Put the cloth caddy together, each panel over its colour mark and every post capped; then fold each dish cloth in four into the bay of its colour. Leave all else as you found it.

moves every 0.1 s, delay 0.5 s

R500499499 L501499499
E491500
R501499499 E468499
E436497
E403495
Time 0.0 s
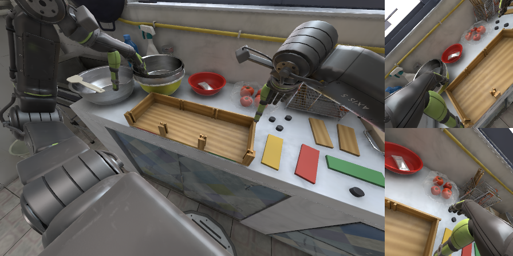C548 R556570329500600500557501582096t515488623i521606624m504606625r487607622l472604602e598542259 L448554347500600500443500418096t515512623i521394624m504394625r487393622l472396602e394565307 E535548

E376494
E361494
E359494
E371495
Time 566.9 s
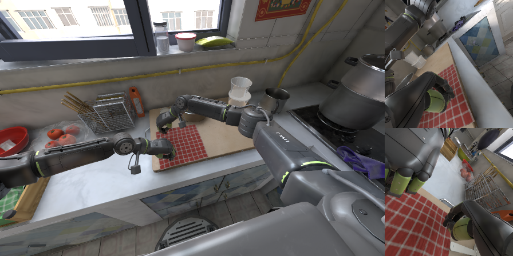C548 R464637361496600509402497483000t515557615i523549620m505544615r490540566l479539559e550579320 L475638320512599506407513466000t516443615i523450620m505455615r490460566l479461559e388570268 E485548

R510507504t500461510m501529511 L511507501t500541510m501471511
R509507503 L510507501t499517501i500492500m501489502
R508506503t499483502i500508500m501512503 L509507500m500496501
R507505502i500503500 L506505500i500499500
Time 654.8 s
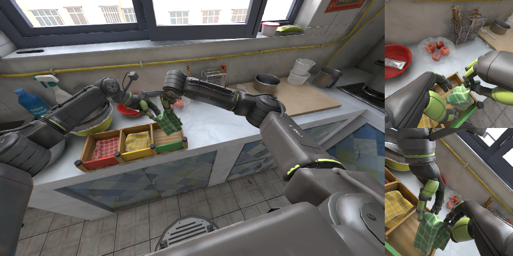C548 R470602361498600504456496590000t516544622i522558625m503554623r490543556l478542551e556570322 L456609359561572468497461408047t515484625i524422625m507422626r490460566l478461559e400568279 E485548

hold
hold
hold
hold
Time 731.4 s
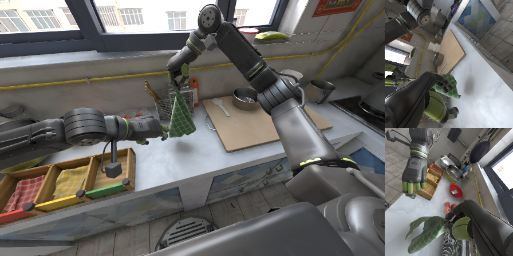C548 R487570358500600500400500492000t521551620i523558626m505539618r490543556l478542551e562557323 L465597316488592537410506457043t515483624i524424625m506424625r490460566l479461559e380557259 E485548

R500499499500513500500 L514500505505496504500
R500499499501513500500 L514499504505496504500
R500499499500513500500 L513498504504496503500
R500499498500512500500 L514498504504496503500
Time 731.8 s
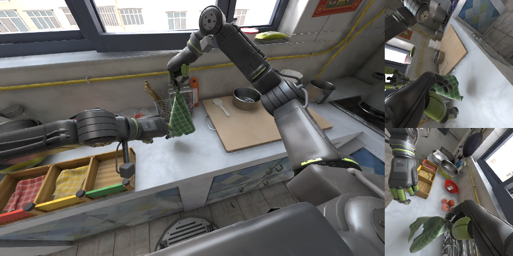C548 R487570358500600500400500506000t521551620i524558626m505539618r490543556l478542551e565558323 L469597318482590540412504453043t515483624i524424625m506424625r490460566l479461559e385556267 E485548

R500499498500512500500 L514499504504496504500t500498500
R500499499500513500500 L514499504505496504500t501492499i499503500m500503500r500500499
R500498499500513500500 L514499504505496504500t500497500i500503500r501500500
R500498498501512500500e502495500 L513500505504497504500t501491498i500504499m500504499r500500499l500499499
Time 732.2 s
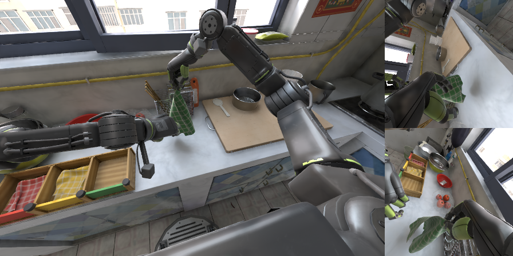C548 R487570358500600500403500525000t520551620i524559626m505539618r490543556l478542551e568558322 L475597321475586545414502448043t515483624i524424625m506424625r490460566l479461559e393557274 E485548

R500499498501512500500 L511500506504497504500t500501500i500499500m500499500r500500501l500500501
R500499498500513500500 L509502506505496504500t500503501i500500501m500500501l500500501
R499499499500513500500 L507504507505496503500i500499501m500499501
R499499499500513499500 L504507508504496503500
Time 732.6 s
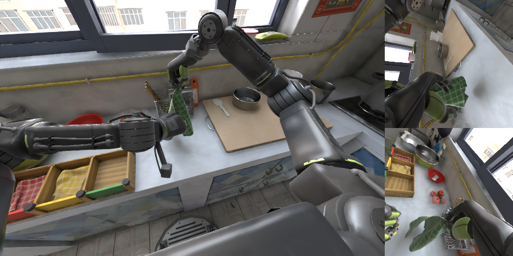C548 R486570358500600500411500545000t520551620i524559626m505539617r490543556l478542551e569558322 L481597324466580549418501442036t515478624i523426625m506426625r490460565l479461559e402557282 E485548

R499499498500512499500 L503508509505496504500
R499498498500511500500 L502508508505497504500e510502505
R500499498500511500500 L501507506504498503500e510500504
R499499498501509500500e497497501 L501506505503498502500
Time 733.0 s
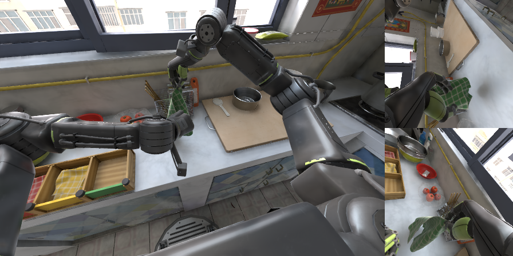C548 R487569358500600500419500559000t520551620i524559626m505539617r490543556l478542551e570556322 L485597327460576551421500439037t515478624i524426626m506427625r490460566l478461560e410557286 E485548

R499500498500507500500 L501506503502498502500e505506502
R499496499500505500500 L500501503e504504501
R500502499 L499504501501499501500
hold
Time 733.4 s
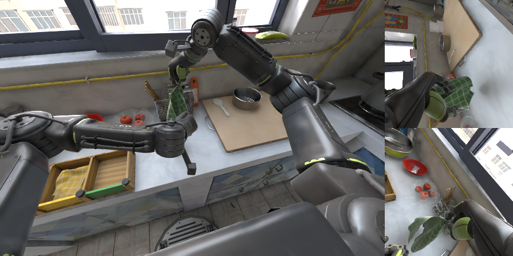C548 R487569358500600500433500574000t520551620i524559626m505539617r490543556l478542551e569554322 L486600332453570554425500434038t515480625i524427626m506427625r490460566l478461560e415557288 E485548

R499497499501500500500 L500498499
hold
hold
hold
